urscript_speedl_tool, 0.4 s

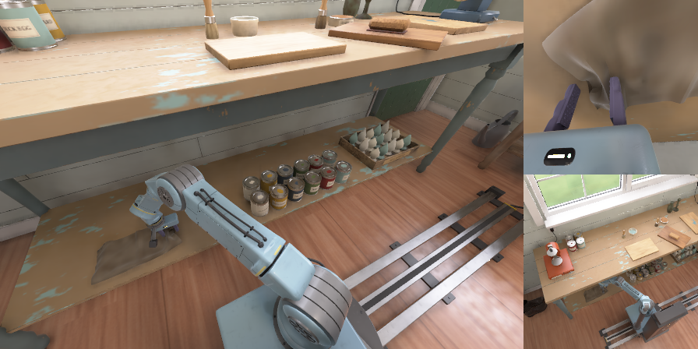R -429 790 434, 1 100 0, -90 0 -43, 47. Base. Camera 1015, 0 70 71, 100 0 0

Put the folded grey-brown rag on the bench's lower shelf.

speedl(in_tool([0.069, 0.048, -0.087, 0.00, 0.00, 0.00]), a=5)
rq_move(88)
set_base([0.000, 0.000, 0.000])
